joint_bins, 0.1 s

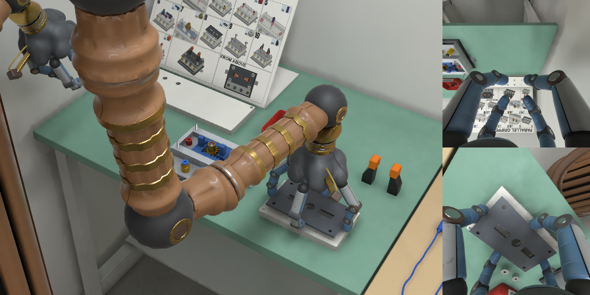R joints -12 1 15 94 0 -95 -102, 543 -267 33, 0 0 -100, -14 99 0, 163, tips 0 -85 179, 48 1 177, -3 98 180, -62 0 179. L joints 9 -37 3 144 3 -79 -48, 381 303 221, 46 7 -88, -72 61 -33, 50, tips 0 35 179, 35 0 179, 0 -35 179, -34 0 179. Torso joints 645. Base. Camera -348 -800 1102, 56 50 -66, 67 -74 0

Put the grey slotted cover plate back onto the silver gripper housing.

128 128 128 128 128 128 128 194 128 128 128 128 128 128 128 128 128 128 128 128 128 128 128 128 128 128 128 64 128 128 128 128 128 128 128 128 128 128 128 128 128 128 128 128
